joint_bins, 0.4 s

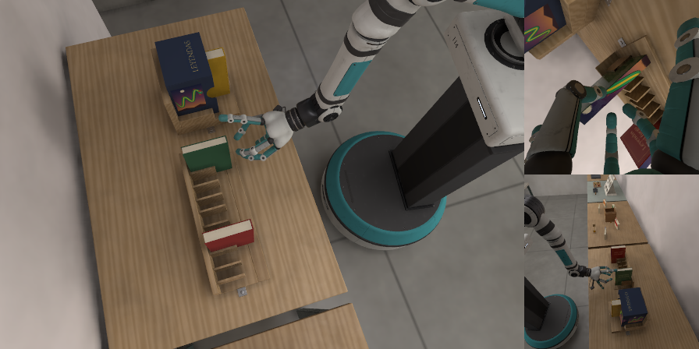R joints -3 59 112 -7 -57 -89, 708 55 133, 90 14 -42, -15 99 0, 37, tips 0 -26 146, 113 -37 129, 16 22 146, -15 21 147, -112 -37 129. Torso joints 880. Base. Camera 724 473 1039, -6 -34 -94, -99 14 2

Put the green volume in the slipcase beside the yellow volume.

126 138 90 125 157 132 49 128 131 128 128 128 128 125 125 128 131 125 128 128 128 128 128 128 128 128
